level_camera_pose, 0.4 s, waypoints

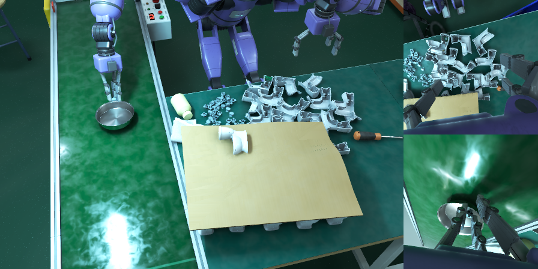R -343 1132 1119, 5 90 -43, 87 16 46, 17. L 419 934 1154, 0 100 0, 97 0 23, 128. Camera 1185, 1 78 63, 100 -1 0
R414783530505590457587516546017 L605733538500600500597500523128

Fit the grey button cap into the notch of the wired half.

R414784531505591458587516546015
